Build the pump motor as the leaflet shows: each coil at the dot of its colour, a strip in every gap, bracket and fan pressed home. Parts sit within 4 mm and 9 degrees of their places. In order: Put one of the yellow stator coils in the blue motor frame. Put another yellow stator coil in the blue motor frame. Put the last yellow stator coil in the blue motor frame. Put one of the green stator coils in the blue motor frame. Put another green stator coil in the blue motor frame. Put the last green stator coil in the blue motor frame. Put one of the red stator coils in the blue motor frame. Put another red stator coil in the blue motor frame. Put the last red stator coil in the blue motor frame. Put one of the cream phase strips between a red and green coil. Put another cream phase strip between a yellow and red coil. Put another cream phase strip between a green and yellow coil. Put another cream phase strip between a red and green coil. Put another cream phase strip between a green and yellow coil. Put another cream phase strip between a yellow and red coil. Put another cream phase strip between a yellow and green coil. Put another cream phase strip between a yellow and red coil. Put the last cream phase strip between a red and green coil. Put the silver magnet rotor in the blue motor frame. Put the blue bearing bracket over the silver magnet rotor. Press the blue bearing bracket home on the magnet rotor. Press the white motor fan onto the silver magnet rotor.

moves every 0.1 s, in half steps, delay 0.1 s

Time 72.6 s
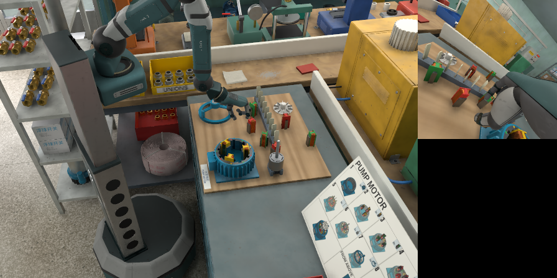C542 R525749550516599504598485489022t515521624i515572625m507543574e481614550

R545518611458430495500
R543518609459434493500
R538518603461438493500
R533516594465444493500
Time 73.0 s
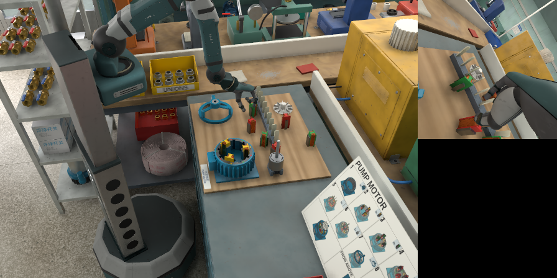C542 R537753574523595479587490548022t515521624i515572625m507543574e482618564

R526512572473458492500
R516508551484472495500
R508504527492486497500
hold
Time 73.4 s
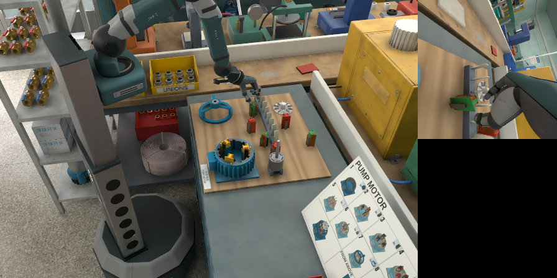C542 R543755589535588469566500575022t515521624i515572625m507543574e483623573

R498500504
R498500502500500500500
R500500502500500502500
R500502502506508506500
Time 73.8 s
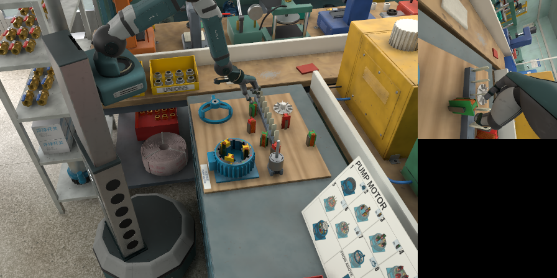C542 R544755590537588469565500576022t515521624i515572625m507543574e483623574

R498506502511514511500
R498516500509512511500
R498522500507508508500
R498526500
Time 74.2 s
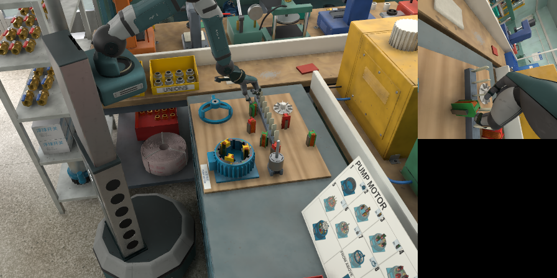C542 R543757590529591471570500571022t515521624i515572625m507543574e483624574

R500526500502502500500t500505500i499496500
R500518500
Ri500496500
Rt500504500i500495500
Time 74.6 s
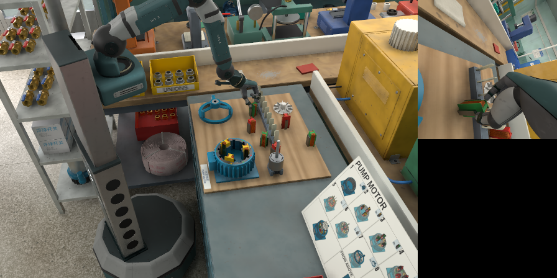C542 R543762590527592472572500570017t515525624i515570625m507543574e485628574

Ri500495500
Rt500503500i500495500
Rt500498500i500495500
Rt500498500i500495500
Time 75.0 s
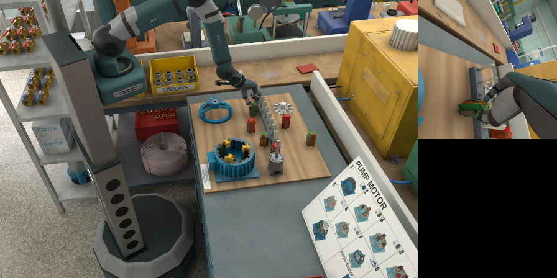C542 R543762590527592472572500570012t515527624i515565625m507543574e485628575

Ri501495500
Rt500503500i500498499
Rt501507499i501495498m500500498
Rt501511498i501492497m500500497
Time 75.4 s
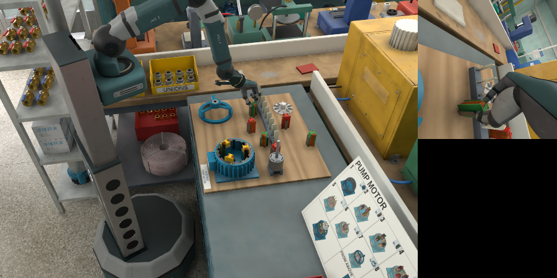C542 R543762590527592472572500570012t515526624i516561626m507543574e485628575

R500500500502502502500t501509498m500500497
R502500498511516511500i501491497m500500497
R506498496522532518500m500500497
R506498496528542520500m500500497
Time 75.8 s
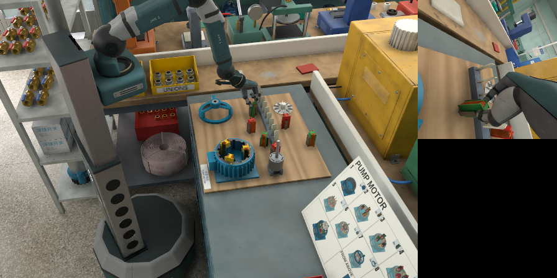C542 R543762590523594474575500566009t515528624i516561625m507544571e485628574

R506498496527542518500t501509498m500500497
R504498496517526511500
Rt502509498i501492498m500500497
hold
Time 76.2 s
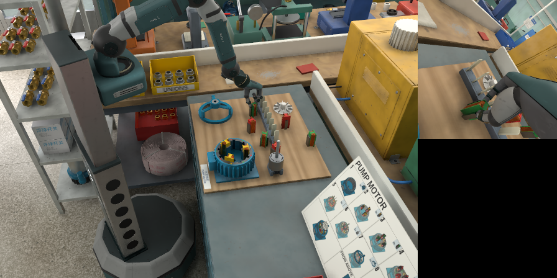C542 R543762590506599487590501544009t514528624i516560625m507544568e485627572

Rm500500497
Rt502512497i502488496m500501498
Rt503523492i504478491
R498496500t504534485i506468483
